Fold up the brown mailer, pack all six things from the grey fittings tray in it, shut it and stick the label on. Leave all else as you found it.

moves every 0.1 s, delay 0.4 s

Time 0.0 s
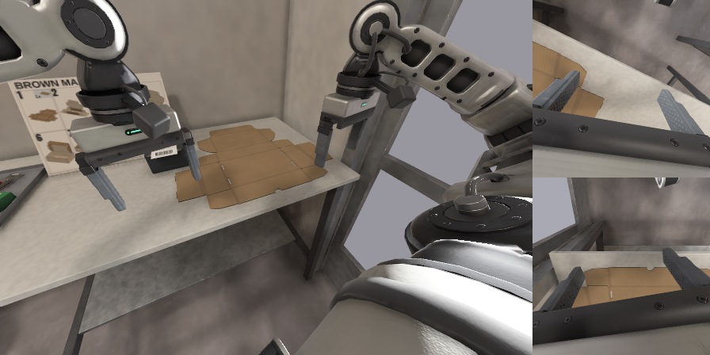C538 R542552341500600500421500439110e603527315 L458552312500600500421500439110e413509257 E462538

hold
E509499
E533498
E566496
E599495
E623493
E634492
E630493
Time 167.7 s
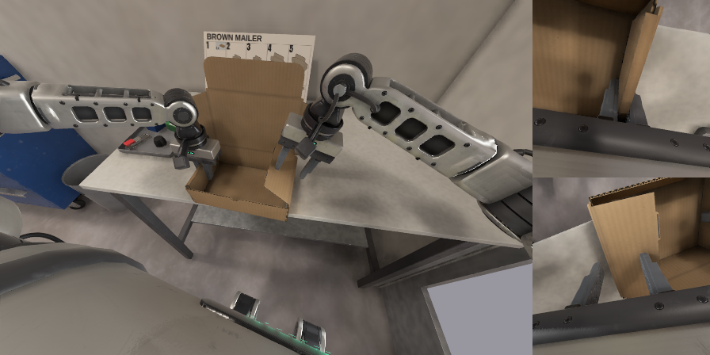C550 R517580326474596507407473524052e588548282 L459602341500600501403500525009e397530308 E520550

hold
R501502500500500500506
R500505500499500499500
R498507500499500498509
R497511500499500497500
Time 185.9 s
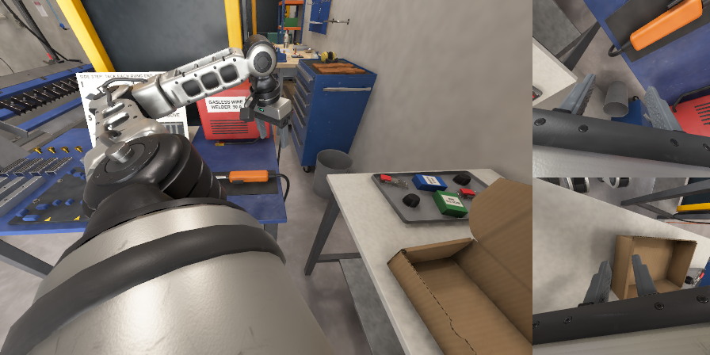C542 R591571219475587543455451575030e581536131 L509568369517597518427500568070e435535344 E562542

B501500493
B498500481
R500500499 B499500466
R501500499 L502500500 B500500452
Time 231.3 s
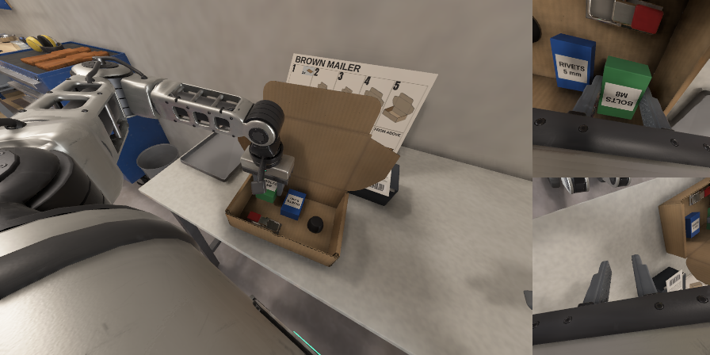C548 R589571260459587528427451548030e616534174 L505599330506599512409501541050e432536339 E536548

L500506500
hold
hold
hold
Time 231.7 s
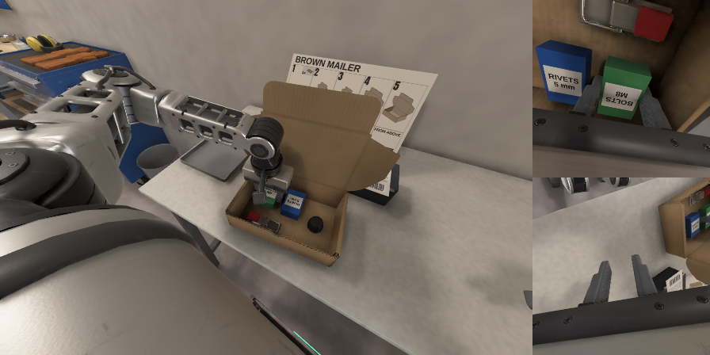C548 R589571260459587528427451548030e616534174 L505605330506599512409501541050e433538339 E536548

L500501500500499500515
L500501500500499500507
hold
hold
hold
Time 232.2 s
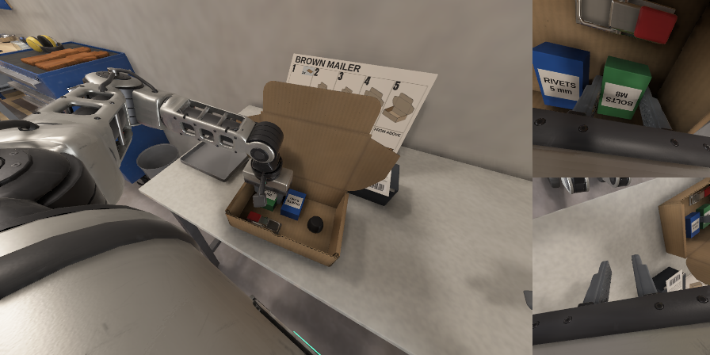C548 R589571260459587528427451548030e616534174 L505606330506599513409501540050e433538339 E536548

hold
L500494499
L500487499e500491501
L500481499
L500478500
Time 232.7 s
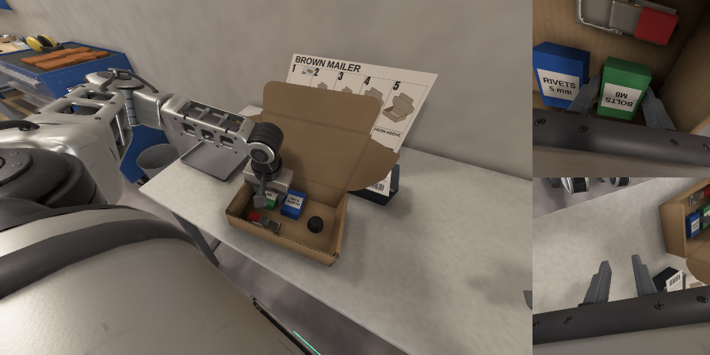C548 R589571260459587528427451548030e616534174 L505607330506599513408501540057e433538339 E536548

L499476500
L499475500
L498476499
L496478499500501501500
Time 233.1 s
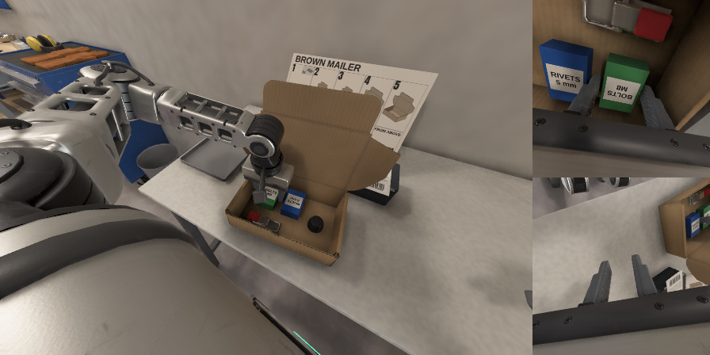C548 R589571260459587528427451548030e616534174 L505600330506599513408501540057e433534339 E536548

L491479500499501501500
L484481501498501501503
L476487502499502501500
L470493503500503500492
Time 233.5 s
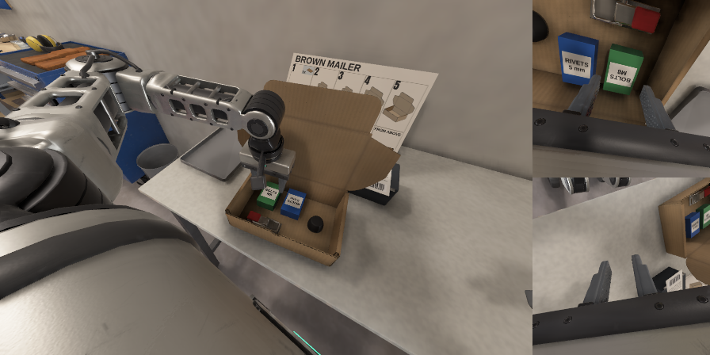C548 R589570260459587528427451548030e616534174 L505590329506599513408501540057e431531339 E536548

L465496506500504500500
L462498510500504500491
L462500516500504500500
L463501521500505500500
